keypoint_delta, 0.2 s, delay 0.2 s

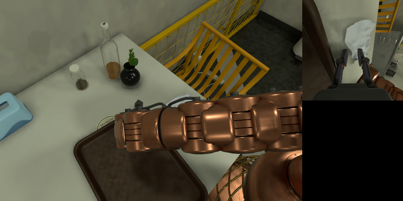R 99 689 319, 59 69 42, 56 -72 40, 28. Camera 718, 3 86 52, 100 -4 0

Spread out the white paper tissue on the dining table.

R504503503502498501501497501
